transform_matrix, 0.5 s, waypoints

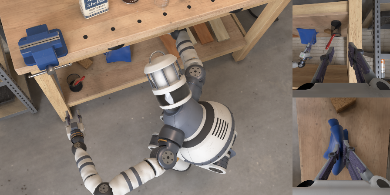R 632 -370 149, 28 21 -94, 70 -71 5, 8. L 635 164 212, 58 -69 -43, 76 64 -1, 40. Camera 210 491 1664, 7 -37 -93, -92 -39 8
right matrix: 0.654 0.703 0.278 0.632 0.674 -0.709 0.207 -0.370 0.343 0.052 -0.938 0.149; gripper: 0.008
left matrix: -0.281 0.765 0.580 0.635 0.326 0.644 -0.692 0.164 -0.902 -0.005 -0.431 0.212; gripper: 0.040

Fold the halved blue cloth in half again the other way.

right matrix: 0.655 0.702 0.280 0.658 0.674 -0.710 0.203 -0.395 0.341 0.056 -0.938 0.181; gripper: 0.004
